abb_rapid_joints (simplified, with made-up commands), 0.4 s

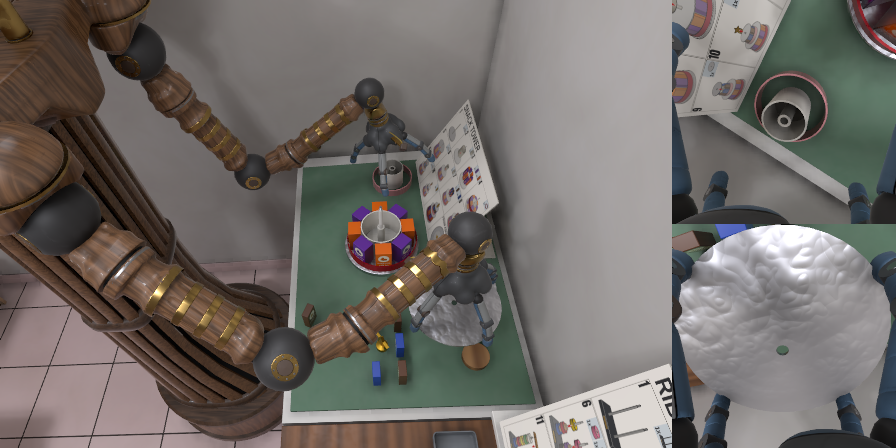R joints 31 57 -67 77 51 -101 5, 793 -197 201, 2 0 -100, 86 51 1, 195, tips 0 -117 175, 114 -1 176, 0 112 177, -114 -1 176. L joints -3 17 15 106 -4 -108 62, 687 339 150, 25 4 -97, -24 -97 -10, 195, tips 0 136 163, 121 0 174, 0 -121 173, -136 0 163. Torso joints 455. Base. Camera 602 -698 1195, -8 60 -79, 100 0 -9
T_ROB_R: MoveAbsJ [30.9,57.3,-66.5,77.5,51.3,-101.3,4.9], v10, fine, tool0;
T_ROB_R: g_MoveTo 195.4;
T_ROB_R: Set_thumb [0.0,-116.6,175.3];
T_ROB_R: Set_index [113.8,-0.9,175.9];
T_ROB_R: Set_middle [0.2,111.8,176.5];
T_ROB_R: Set_ring [-113.8,-1.4,175.6];
T_ROB_L: MoveAbsJ [-3.4,17.4,15.3,106.1,-3.7,-108.0,62.2], v10, fine, tool0;
T_ROB_L: g_MoveTo 195.4;
T_ROB_L: Set_thumb [0.0,136.0,163.0];
T_ROB_L: Set_index [120.7,0.5,173.5];
T_ROB_L: Set_middle [0.2,-121.1,173.2];
T_ROB_L: Set_ring [-136.3,0.2,163.0];
Set_torso [454.9];
Set_base [0.0,0.0,0.0];

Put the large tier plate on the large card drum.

T_ROB_R: MoveAbsJ [31.5,58.2,-72.1,88.6,56.3,-104.2,17.0], v300, fine, tool0;
T_ROB_R: g_MoveTo 194.0;
T_ROB_R: Set_thumb [0.0,-112.9,176.9];
T_ROB_R: Set_index [98.9,0.8,180.8];
T_ROB_R: Set_middle [0.2,99.5,180.5];
T_ROB_R: Set_ring [-98.8,-0.3,180.8];
T_ROB_L: MoveAbsJ [-3.4,17.3,15.3,106.0,-3.7,-107.8,62.2], v10, fine, tool0;
T_ROB_L: Set_thumb [0.0,136.1,162.9];
T_ROB_L: Set_index [121.3,0.5,172.9];
T_ROB_L: Set_middle [0.3,-121.1,173.3];
T_ROB_L: Set_ring [-136.0,0.3,162.6];
Set_torso [455.9];
Set_base [0.1,0.1,0.0];
